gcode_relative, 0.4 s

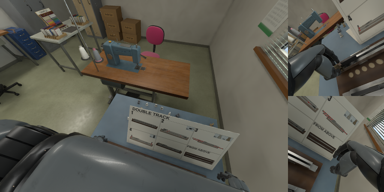R 155 -355 129, 0 0 -100, 100 -9 0, 29, tips 17 24 123, 26 69 125, 6 70 124, -13 40 66. L 145 299 60, 4 -2 -100, -100 -8 -4, 20, tips 16 -27 123, 25 -63 125, 6 -64 124, -13 -41 59. Base. Camera 120 21 744, 56 17 -81, 29 -96 0

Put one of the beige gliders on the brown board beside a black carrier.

T1 G91 G1 X0.0 Y0.0 Z0.0 A0.0 B0.0 C0.0 S29.6
T2 G91 G1 X0.0 Y0.0 Z0.0 A0.0 B0.0 C0.0 S29.8
T2 M100 (thumb) 0.0 -1.4 0.0
T2 M100 (ring) 0.2 0.4 4.6
